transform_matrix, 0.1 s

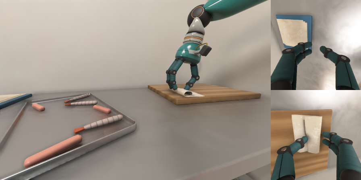R 498 -301 894, 1 22 -98, 9 97 22, 39, tips 0 -30 145, 12 25 147, -12 25 147. L 495 323 938, 24 0 -97, -97 1 -24, 21, tips 0 20 145, 12 -18 147, -12 -18 147. Base. Head -18 12. Camera 184 -29 961, 93 -30 -21, -31 -95 0
right matrix: -0.996 0.091 0.011 0.498 0.091 0.971 0.220 -0.301 0.009 0.220 -0.975 0.894; gripper: 0.039; thumb: 0.000 -0.030 0.145; index: 0.012 0.025 0.147; middle: -0.012 0.025 0.147
left matrix: -0.009 -0.970 0.241 0.495 -1.000 0.010 0.002 0.323 -0.005 -0.241 -0.970 0.938; gripper: 0.021; thumb: 0.000 0.020 0.145; index: 0.012 -0.018 0.147; middle: -0.012 -0.018 0.147
base: 0.000 0.000 0.000
head: -0.313 0.209

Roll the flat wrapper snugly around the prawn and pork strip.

right matrix: -0.996 0.093 0.007 0.498 0.093 0.990 0.105 -0.299 0.003 0.105 -0.994 0.892; gripper: 0.037; thumb: 0.000 -0.027 0.145; index: 0.012 0.026 0.147; middle: -0.012 0.026 0.147
left matrix: -0.009 -0.970 0.241 0.495 -1.000 0.010 0.002 0.322 -0.004 -0.241 -0.970 0.938; index: 0.012 -0.018 0.146
